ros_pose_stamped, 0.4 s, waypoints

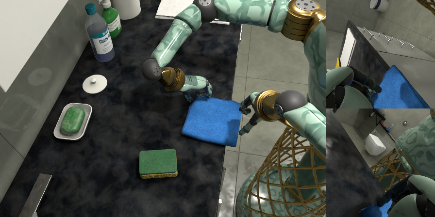R 303 -273 18, -16 8 -98, -89 42 18, 24, tips 13 14 104, 13 64 105, 5 37 63. L 291 -113 89, 38 -20 -90, 64 76 10, 43, tips 13 -2 104, 13 -77 105, 6 -37 62. Camera 641 166 724, -26 -53 -81, -85 53 -7
right_pose: {position: {x: 0.3030, y: -0.2728, z: 0.0175}, orientation: {x: 0.534, y: -0.841, z: -0.075, w: 0.048}}
right_gripper: {position: 0.0237}
right_thumb: {thumb_x: 0.0129, thumb_y: 0.0142, thumb_z: 0.1045}
right_index: {index_x: 0.0129, index_y: 0.0644, index_z: 0.1052}
right_middle: {middle_x: 0.0051, middle_y: 0.0365, middle_z: 0.0627}
left_pose: {position: {x: 0.2912, y: -0.1126, z: 0.0886}, orientation: {x: 0.346, y: 0.911, z: -0.028, w: 0.221}}
left_gripper: {position: 0.0427}
left_thumb: {thumb_x: 0.0128, thumb_y: -0.0015, thumb_z: 0.1041}
left_index: {index_x: 0.0127, index_y: -0.0771, index_z: 0.1053}
left_middle: {middle_x: 0.0055, middle_y: -0.0366, middle_z: 0.0623}

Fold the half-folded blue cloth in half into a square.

right_pose: {position: {x: 0.3023, y: -0.2719, z: 0.0120}, orientation: {x: 0.536, y: -0.843, z: -0.035, w: 0.020}}
right_gripper: {position: 0.0233}
right_thumb: {thumb_x: 0.0129, thumb_y: 0.0137, thumb_z: 0.1046}
right_index: {index_x: 0.0129, index_y: 0.0645, index_z: 0.1052}
right_middle: {middle_x: 0.0053, middle_y: 0.0366, middle_z: 0.0631}
left_pose: {position: {x: 0.2909, y: -0.1125, z: 0.0887}, orientation: {x: 0.346, y: 0.911, z: -0.028, w: 0.221}}
left_gripper: {position: 0.0426}
left_thumb: {thumb_x: 0.0127, thumb_y: -0.0016, thumb_z: 0.1041}
left_index: {index_x: 0.0132, index_y: -0.0775, index_z: 0.1050}
left_middle: {middle_x: 0.0055, middle_y: -0.0366, middle_z: 0.0624}
